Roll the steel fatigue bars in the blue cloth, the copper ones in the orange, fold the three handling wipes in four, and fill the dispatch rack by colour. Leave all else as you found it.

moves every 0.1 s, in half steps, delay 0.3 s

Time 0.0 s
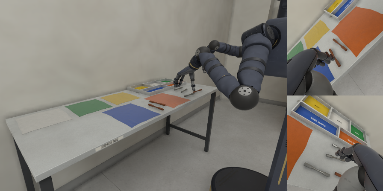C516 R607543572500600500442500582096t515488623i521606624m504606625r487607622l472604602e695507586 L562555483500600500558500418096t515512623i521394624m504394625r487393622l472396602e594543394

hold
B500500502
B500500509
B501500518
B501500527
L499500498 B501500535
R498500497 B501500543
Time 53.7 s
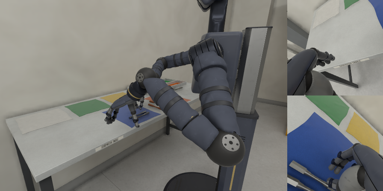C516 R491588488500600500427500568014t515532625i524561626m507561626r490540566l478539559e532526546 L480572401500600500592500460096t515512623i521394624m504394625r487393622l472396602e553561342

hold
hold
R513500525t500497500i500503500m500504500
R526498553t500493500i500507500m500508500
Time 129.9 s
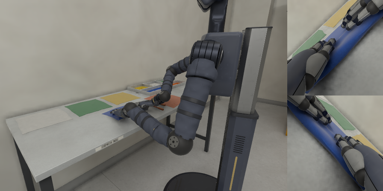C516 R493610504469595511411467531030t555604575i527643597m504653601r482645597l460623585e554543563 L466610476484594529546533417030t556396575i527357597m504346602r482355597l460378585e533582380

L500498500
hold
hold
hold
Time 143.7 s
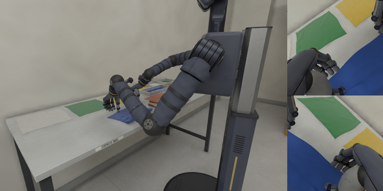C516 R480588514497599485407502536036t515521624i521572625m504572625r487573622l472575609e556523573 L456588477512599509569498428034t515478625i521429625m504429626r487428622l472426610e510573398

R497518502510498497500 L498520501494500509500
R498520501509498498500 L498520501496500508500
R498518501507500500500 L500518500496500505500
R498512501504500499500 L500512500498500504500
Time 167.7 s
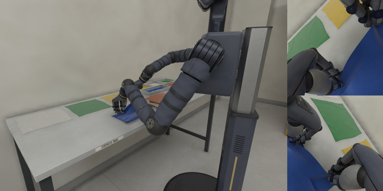C516 R483582514500600500402500520000t515539625i520551626m504548625r487547622l472549609e555517573 L464597489500600500564500423000t515463626i521449626m503452627r487453621l472451610e514576403

hold
Lt501479492
hold
hold
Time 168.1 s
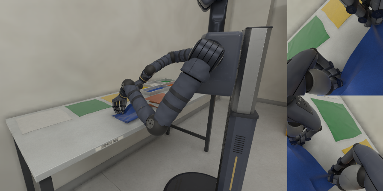C516 R483582514500600500402500520000t515539625i520551626m504548625r487547622l472549609e555517573 L464597488500600500564500423000t516461625i522449626m504452626r487453621l472451610e514576403

L500496497
L500490497
L500486497
L500482497
L499482496
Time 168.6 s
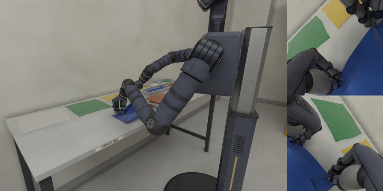C516 R483582514500600500402500520000t515539625i520551626m504548625r487547622l472549609e555517573 L464596488500600500564500423000t514461625i520449626m503453626r487453621l472451610e514576403

L500482497
L500484497
L500486500
L500492500
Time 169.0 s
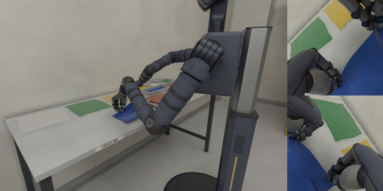C516 R483582514500600500402500520000t515539625i520551626m504548625r487547622l472549609e555517573 L464593487500600500564500423000t514461625i520449626m503453626r487453621l472451610e513576403

hold
hold
hold
hold
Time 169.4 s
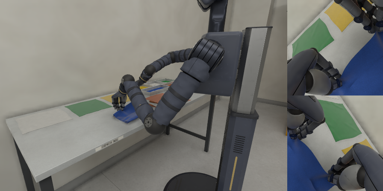C516 R483582514500600500402500520000t515539625i520551626m504548625r487547622l472549609e555517573 L464590487500600500564500423000t514461625i520449626m503453626r487453621l472451610e512575403

hold
hold
hold
hold
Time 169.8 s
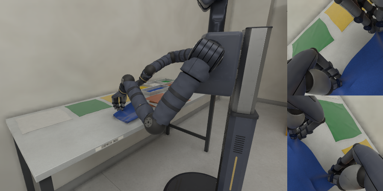C516 R483582514500600500402500520000t515539625i520551626m504548625r487547622l472549609e555517573 L464590487500600500564500423000t514461625i520449626m503453626r487453621l472451610e512575403

hold
hold
hold
hold
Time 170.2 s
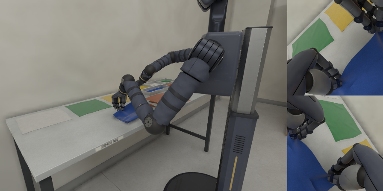C516 R483582514500600500402500520000t515539625i520551626m504548625r487547622l472549609e555517573 L464590487500600500564500423000t514461625i520449626m503453626r487453621l472451610e512575403

hold
hold
R498498501 L498496501500502500500
R497496502 L495494504500504500500
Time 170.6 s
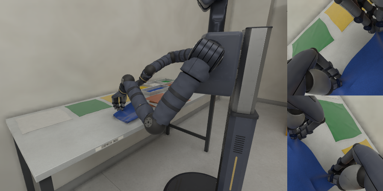C516 R483582514500600500402500520000t515539625i520551626m504548625r487547622l472549609e555517573 L464590487500600500564500423000t514461625i520449626m503453626r487453621l472451610e512575403

R496496505 L492492506500506500500
R495496506 L492490509500508500500
R493494508500502500500 L492488509500508500500
R493494508 L492486509500508500500
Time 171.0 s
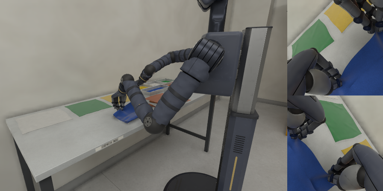C516 R483582514500600500402500520000t515539625i520551626m504548625r487547622l472549609e555516573 L464590488500600500563500422000t514461625i520449626m503453626r487453621l472451610e511575404

R494494505 L490486510500508500500
R494494505500502500500 L490486510500510500500
R493494508e497488500 L490486510501510502500
R493494508 L489486508501508502500
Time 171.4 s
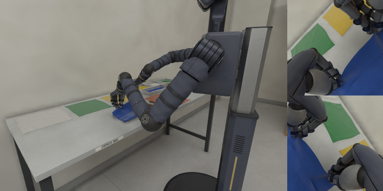C516 R481581516500600500402500520000t515539625i520551626m504548625r487547622l472549609e555516573 L462587490500600500558500418000t514461625i520449626m503453626r487453621l472451610e508573405

R492494506 L492486509500508500500
R494494505500502500500 L492486509500508500500
R495494506 L492488509500508500500
R495494506 L490488507500508500500
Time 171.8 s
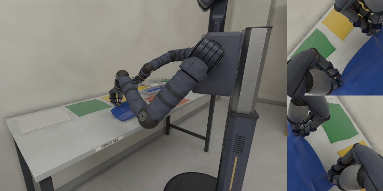C516 R480580517500600500402500521000t515539625i520551626m504548625r487547622l472549609e554514573 L459584492500600500552500415000t514461625i520449626m503453626r487453621l472451610e505570407

R495496504 L494490505500506500500
R497496502500502500500 L495492504500504500500
R498498501 L497496502
L498498501500502500500
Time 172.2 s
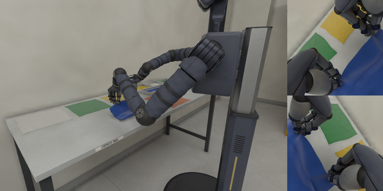C516 R478579518500600500402500522000t515539625i520551626m504548625r487547622l472549609e554513574 L458582494500600500547500412000t514461625i520449626m503453626r487453621l472451610e503568409

R500500500
hold
hold
hold
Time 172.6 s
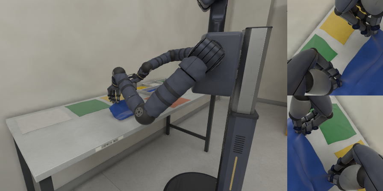C516 R478578518500600500403500523000t515539625i520551626m504548625r487547622l472549609e554513573 L457581494500600500545500411000t514461625i520449626m503453626r487453621l472451610e502567410

hold
R505496496 L505496496
R508492491 L510492493
R512488489 L513490490
R513486488 L512488489
R513486488 L512486486
R513486488 L513486488
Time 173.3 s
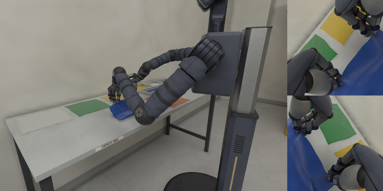C516 R479578518500600500403500523000t515539625i520551626m504548625r487547622l472549609e554513573 L458580493500600500545500411000t514461625i520449626m503453626r487453621l472451610e502567409

R513486488 L512488489
R512486489 L512488489
R512488489 L510488490
R510490490 L510488490
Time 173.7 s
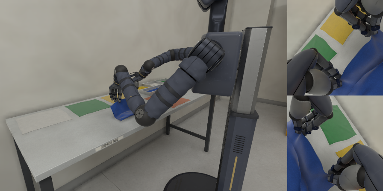C516 R482575515500600500403500523000t515539625i520551626m504548625r487547622l472549609e554512574 L461578491500600500545500411000t514461625i520449626m503453626r487453621l472451610e502568407

R508490491 L510490493
R508488491 L510490493
R508490494 L508490491
R508490494 L508490491
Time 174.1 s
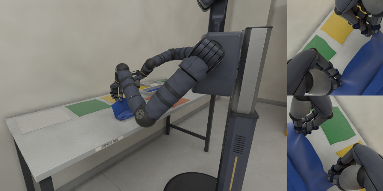C516 R484572513500600500403500523000t515539625i520551626m504548625r487547622l472549609e554511574 L463575488500600500545500411000t514461625i520449626m503453626r487453621l472451610e502568405

R507490492 L507492492
R507492492 L505492494
R505494494 L506492495
R505494496 L505492496
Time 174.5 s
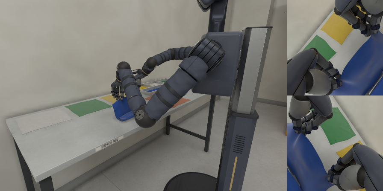C516 R486570511500600500403500523000t515539625i520551626m504548625r487547622l472549609e554510573 L465573487500600500545500411000t514461625i520449626m503453626r487453621l472451610e502568404

R503496498
R502498499
hold
hold
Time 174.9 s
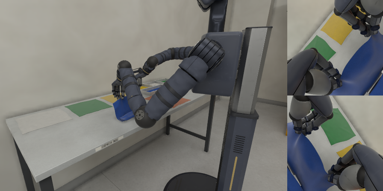C516 R487568510500600500403500523000t515539625i520551626m504548625r487547622l472549609e554510573 L466571486500600500545500411000t514461625i520449626m503453626r487453621l472451610e502568404

L502500499
hold
hold
hold
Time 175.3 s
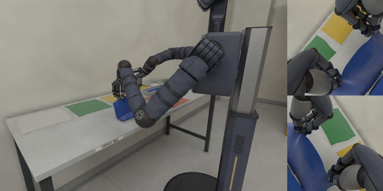C516 R487568510500600500403500523000t515539625i520551626m504548625r487547622l472549609e554510573 L466571486500600500545500411000t514461625i520449626m503453626r487453621l472451610e502568404

hold
hold
hold
hold
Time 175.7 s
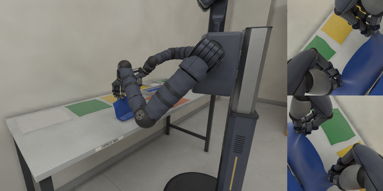C516 R487568510500600500403500523000t515539625i520551626m504548625r487547622l472549609e554510573 L466571485500600500545500411000t514461625i520449626m503453626r487453621l472451610e502568404

hold
hold
hold
hold
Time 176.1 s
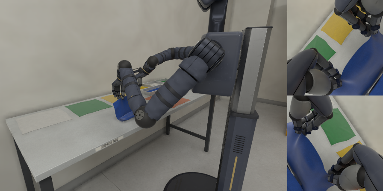C516 R487568510500600500403500523000t515539625i520551626m504548625r487547622l472549609e554510573 L466571485500600500545500411000t514461625i520449626m503453626r487453621l472451610e502568404

hold
hold
hold
hold
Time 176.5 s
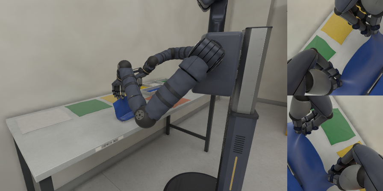C516 R487568510500600500403500523000t515539625i520551626m504548625r487547622l472549609e554510573 L466571485500600500545500411000t514461625i520449626m503453626r487453621l472451610e502568404

hold
hold
R513500488e496494498 L512500489e511510494
R528500474 L524500475
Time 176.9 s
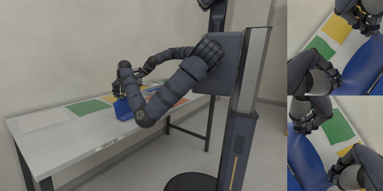C516 R487568510500600500403500523000t515539625i520551626m504548625r487547622l472549609e554510573 L466571485500600500545500411000t514461625i520449626m503453626r487453621l472451610e502568404

R535500467 L531500467
R537500465 L534502465
R535502467 L532504466
R535506469 L529506469
